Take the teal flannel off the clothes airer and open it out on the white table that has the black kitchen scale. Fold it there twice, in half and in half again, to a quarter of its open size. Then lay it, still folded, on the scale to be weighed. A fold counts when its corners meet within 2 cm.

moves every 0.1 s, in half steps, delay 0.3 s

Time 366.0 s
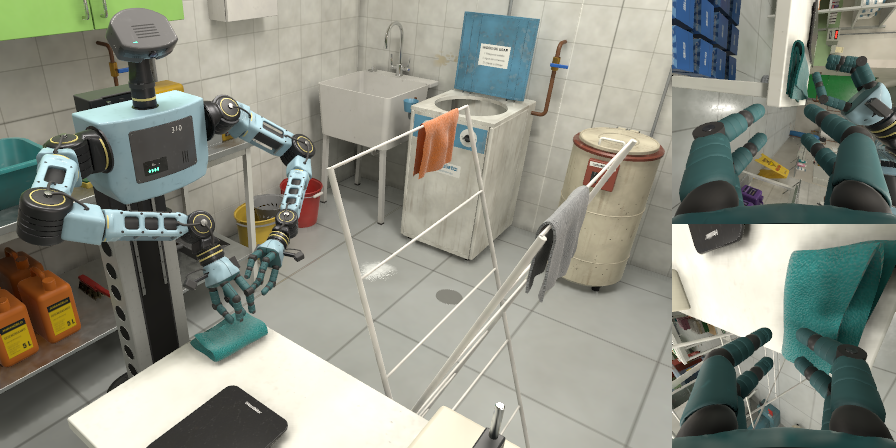C529 R448697497546581463437559551024t519480631i519520631m481520631r481480631e359628483 L451706541471530409491405471040t519528632i519472631m481472631r481528631e471660662

R476532486515498519500
R483534491
R489528500504500504500
R488518505
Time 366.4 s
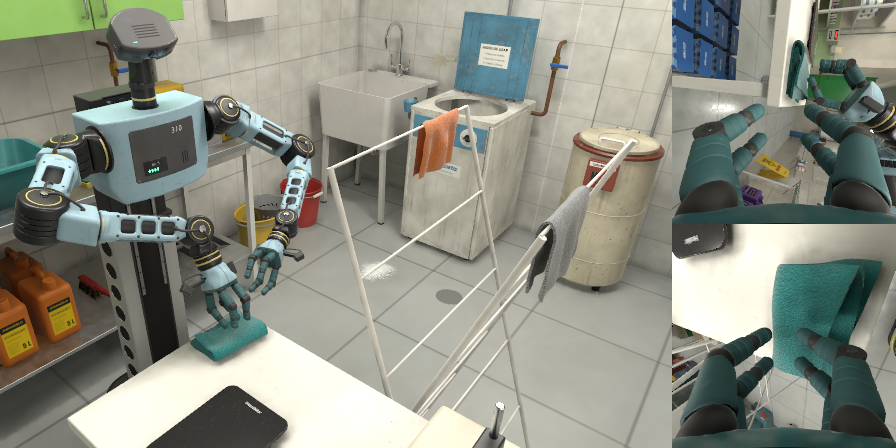C529 R444700495538588470432548555024t519480631i519520631m481520631r481480631e357628483 L451706541471531409491405471040t519528632i519472631m481472631r481528631e471660662

R483508513
R475504520 L496500501t500494500i500505500m500505500r500495500
R469502526 L487504501500504500500
R465502527m500503501e487498498 L477506499500508500500t500494500i500505500m500505500r500495500
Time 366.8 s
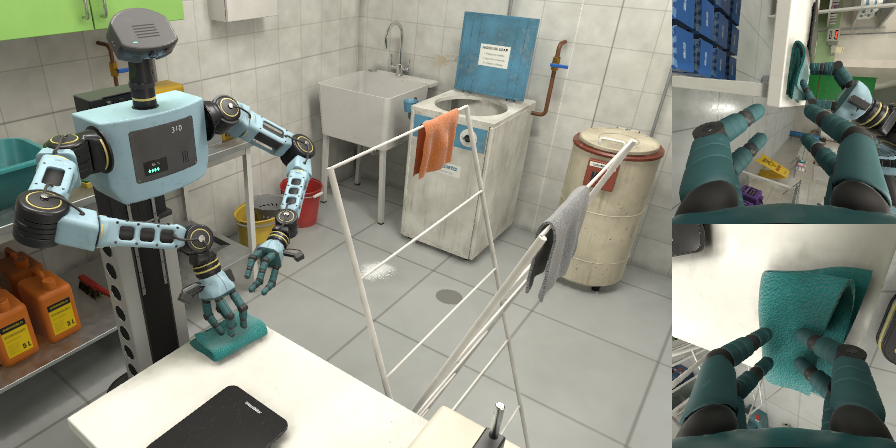C529 R442705495535590472430544556022t519480631i519519631m481519631r481480631e356629483 L452706541471531409491405471040t519528632i519472631m481472631r481528631e471660662

R465500527i500503501e487496498 L467510500500512500500t500494500i500505500m500505500r500495500
R466500526 L459512500500514500500i500505500m500505500r500495500
R474494522i500504501m500504501 L453516500500518500500t500497499i500504499m500503499r500497499
R482488516 L449516498500520500500t500491497i500514496m500513496r500487496
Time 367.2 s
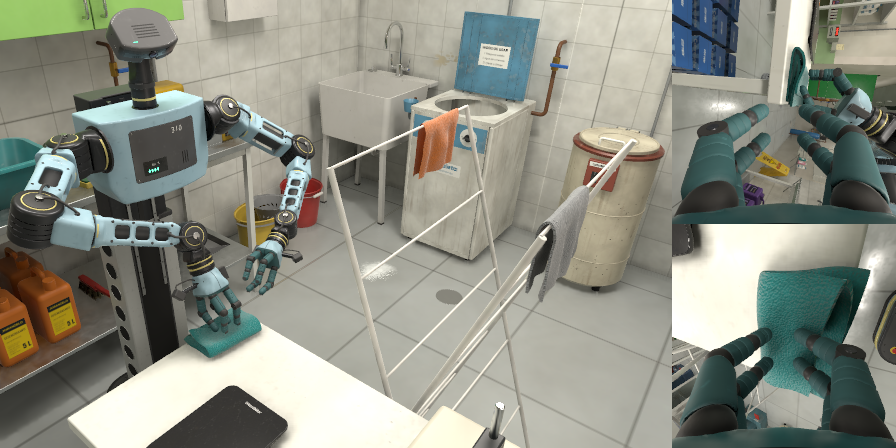C529 R438705498535590472430545556022t519480631i519518631m481518631r481480631e354629482 L449707541468530410490405471029t519522632i519477631m481477631r481523631e471661661

R497474508497502497500i500504501m500504501 L449516498500520500500t500499500i500502500m500502500r500498500
R513464502493504493500m500504501 L450516500501518499500i500499501
R536460494487506483500m500502501 L452514498501518499500t500504501m500496502
R554466491480508475500i500499500m500499500 L452514495500518500500
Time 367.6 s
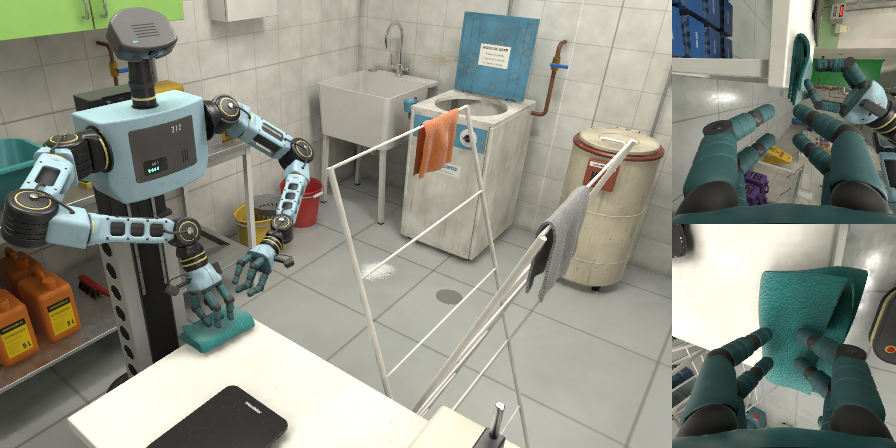C529 R434704501535590472430544556024t519480631i519520631m481520631r481480631e352629482 L442709541460530414487405472013t519515630i519486630m481485629r481515629e470663659

R567480484477510472500 L458512487500514500500
R569492483477510475500m500498499 L464512479500510500500
R559502484482508481500 L470510471
R544504486488506487500 L476508468
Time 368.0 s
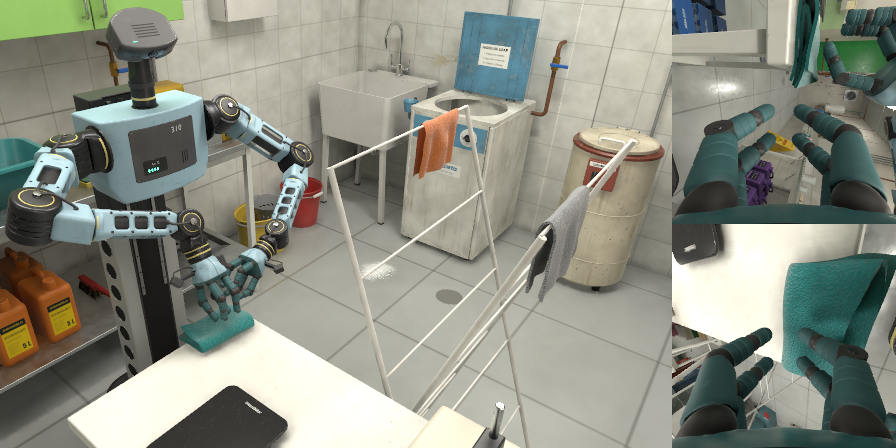C529 R440698500542583464437555554025t519480631i519522632m481522632r481480631e354628482 L434712540451531418484405474019t519518631i519482631m481483631r481517631e470664655

R524504491 L477506467
L479506468
L483504472
L489502480
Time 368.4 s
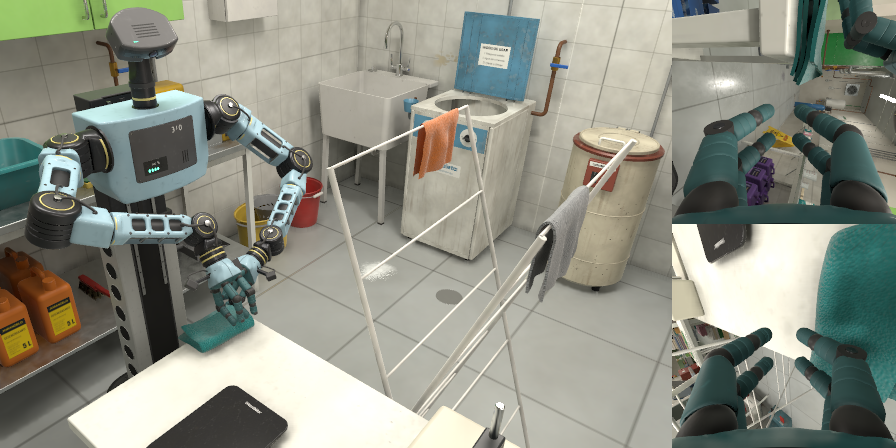C529 R450698497548575455445566552024t519480631i519521631m481520631r481480631e361630484 L429714535448531420484405474020t519518631i519482631m481483631r481517631e469667649

L493500490
hold
hold
hold
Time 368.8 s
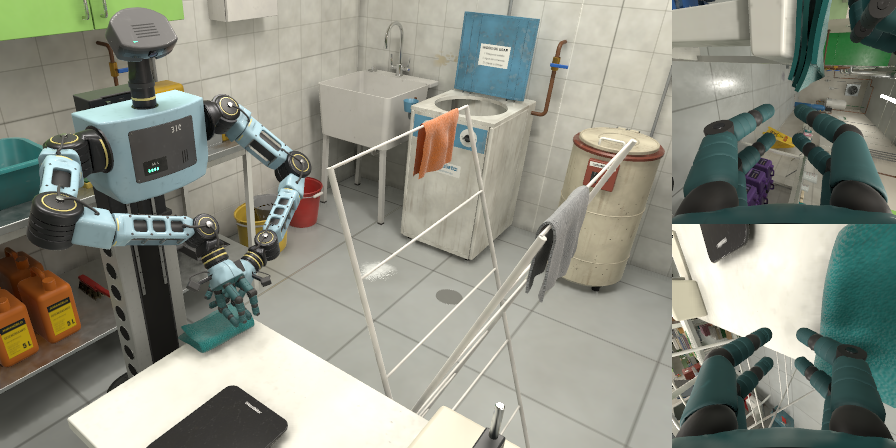C529 R451698496548574454446567551024t519480631i519521631m481520631r481480631e362631485 L426714530448531420483405474020t519518631i519482631m481483631r481517631e468668644

R500502500 L500500500
R503506497 L504502499
R503514497 L509504495
R501520499 L512504492
R499522501 L509504492
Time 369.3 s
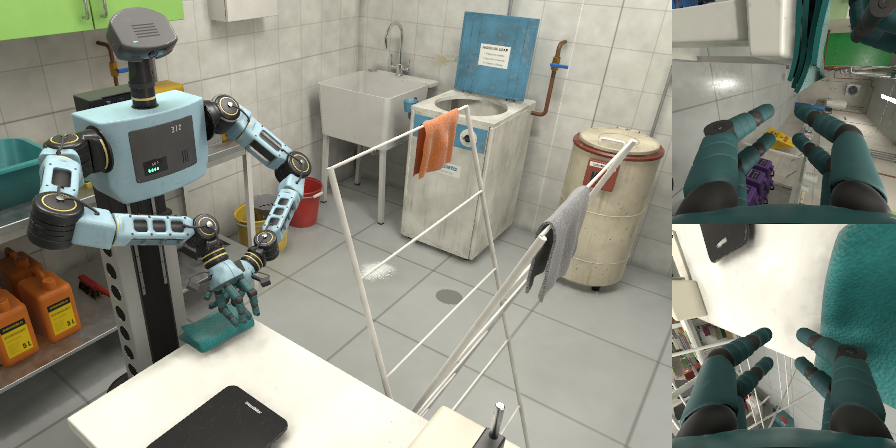C529 R451698496549574454446567551024t519480631i519521631m481520631r481480631e363631485 L426715530448531420483405474020t519518631i519482631m481483631r481517631e468668644

R496518504 L507502493
R494514505501500501500
R493510507504500504500
R491510508
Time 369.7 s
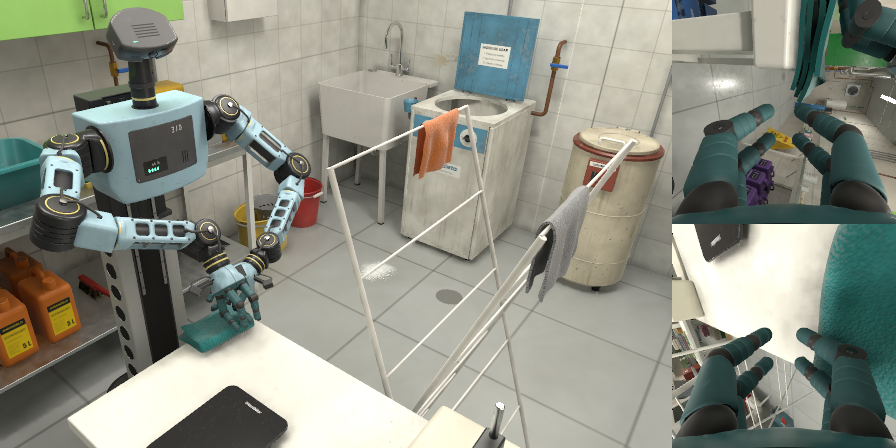C529 R451702496548574454446567551024t519480631i519521631m481520631r481480631e363632485 L428716529448531420484405474020t519518631i519482631m481483631r481517631e468669643

R491508508504500504500
R491508508504500504500
R493508507504500504500
R494506505504500504500
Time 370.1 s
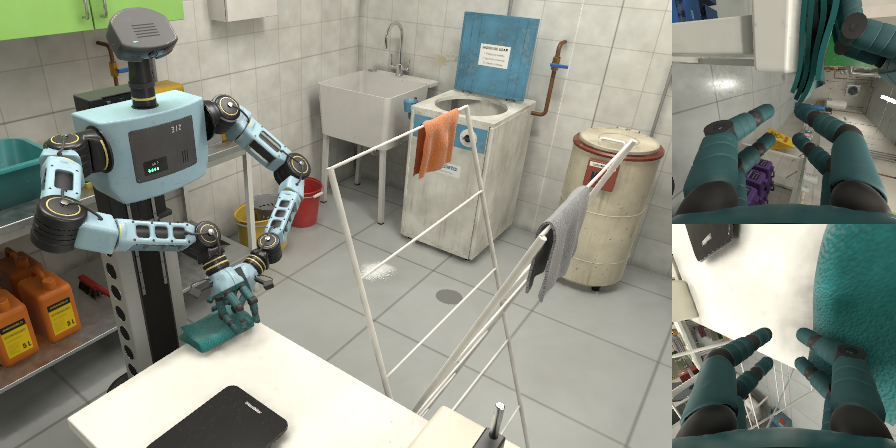C529 R450704497547576455445565552024t519480631i519521631m481520631r481480631e363633485 L428716528448531420483405474020t519518631i519482631m481483631r481517631e468669642

hold
hold
hold
hold
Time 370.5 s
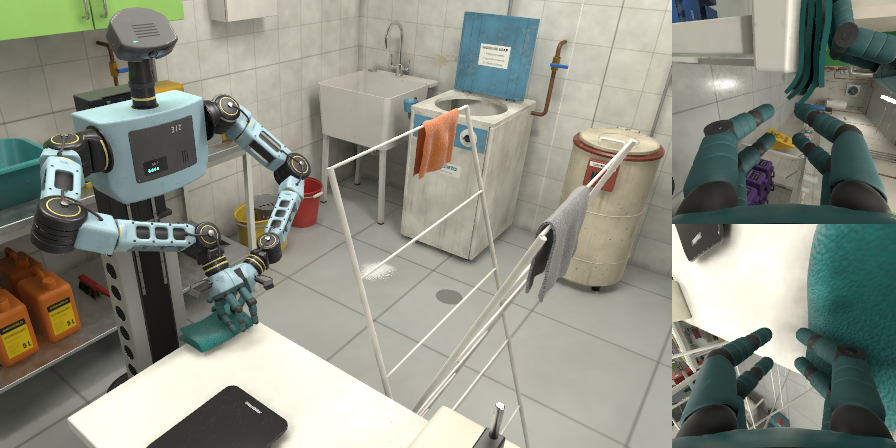C529 R449705498545578457443562554024t519480631i519520631m481520631r481480631e363633485 L428716528448531420483405474020t519518631i519482631m481483631r481517631e468669642

hold
hold
R497500503
Ri500500499
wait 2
R500500503501500501500
R500500503504500504500
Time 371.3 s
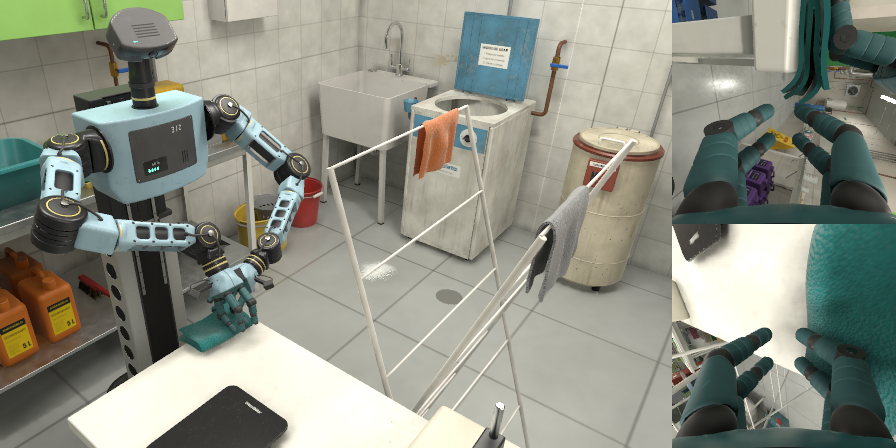C529 R449705498545579457443562554023t519480631i519520631m481520631r481480631e363633485 L428716528448531420483405474020t519518631i519482631m481483631r481517631e468669642

R499502501507500507500
R499502501510500510500i500501501m500501501e506490500
R499504501512500510500
R500502503511500509500
R500502503508500506500
